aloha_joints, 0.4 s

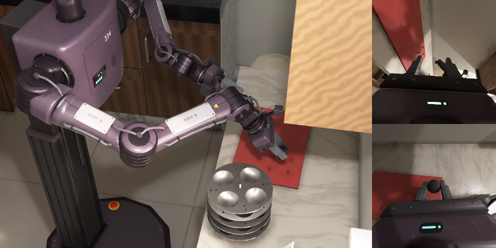R joints 73 4 -80 66 -53 -40 -68, 651 104 134, 59 20 -78, 32 -95 0, 32. L joints -45 69 -14 132 39 -16 -47, 442 269 144, 96 -14 -26, 26 -4 97, 60. Torso joints 780. Base. Camera 931 -1078 1387, -33 65 -69, 91 41 -4
[-0.786, 1.212, -0.238, 2.312, 0.681, -0.278, -0.827, 0.55, 1.278, 0.071, -1.396, 1.148, -0.927, -0.703, -1.186, 0.29, 0.780, 0.000, 0.000, 0.000]

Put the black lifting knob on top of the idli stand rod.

[-0.786, 1.212, -0.238, 2.313, 0.680, -0.280, -0.829, 0.55, 1.352, 0.220, -1.252, 1.370, -1.195, -0.688, -1.060, 0.00, 0.780, 0.000, 0.000, 0.000]
